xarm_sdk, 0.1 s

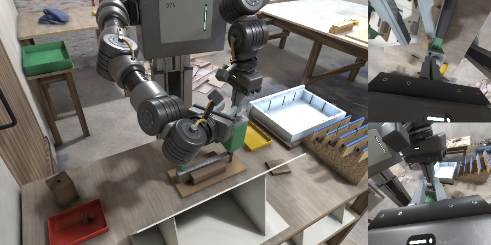R 610 -44 308, -61 78 -17, 79 62 0, 24. L 565 12 273, 0 0 -100, -98 -19 0, 3. Base. Camera 1093 -322 687, -75 25 -61, 31 95 1
right.set_servo_cartesian([609.8, -44.1, 308.0, 179.3, -80.2, 128.7])
right.set_gripper_position(186)
left.set_servo_cartesian([565.2, 11.7, 272.6, -179.8, 0.1, -78.8])
left.set_gripper_position(27)
base.move(0.0, 0.0, 0.0)

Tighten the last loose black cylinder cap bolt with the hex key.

right.set_servo_cartesian([609.6, -44.1, 308.0, 179.3, -80.2, 128.7])
left.set_servo_cartesian([565.8, 12.6, 272.3, -179.8, 0.1, -47.3])
left.set_gripper_position(0)
